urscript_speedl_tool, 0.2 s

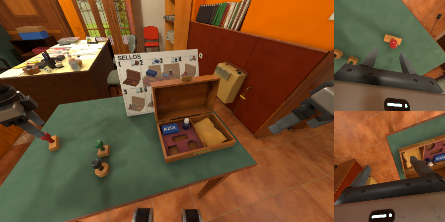R 335 226 185, -4 98 20, -99 0 -16, 110. L -454 314 248, 1 100 0, -63 0 77, 60. Base. Camera 427, 0 68 73, 100 0 0

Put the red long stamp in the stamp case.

speedl(in_tool([0.000, 0.000, 0.000, 0.00, 0.00, 0.00]), a=5) # right
rq_move(0) # right
speedl(in_tool([0.037, 0.032, 0.006, -0.02, 0.02, 0.12]), a=5) # left
rq_move(117) # left
set_base([0.000, 0.000, 0.00])
